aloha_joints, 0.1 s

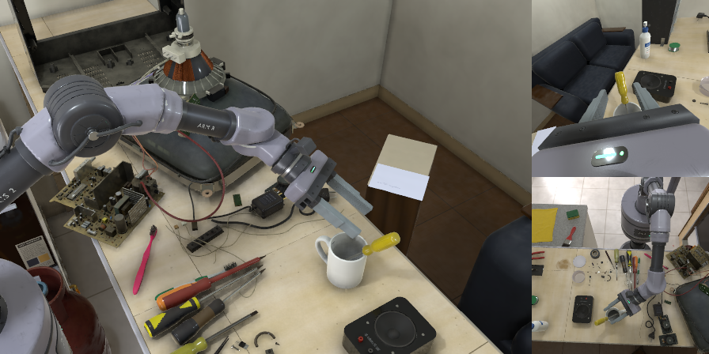R joints 1 54 69 -91 55 -87, 736 -197 182, 47 -72 -51, -84 -54 0, 57. Torso joints 280. Camera 238 -708 925, 37 64 -67, 86 -51 -1
[0.015, 0.937, 1.204, -1.586, 0.963, -1.515, 0.52, 0.280]

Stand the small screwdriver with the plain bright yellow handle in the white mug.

[-0.022, 0.849, 1.252, -1.553, 1.022, -1.571, 0.52, 0.280]
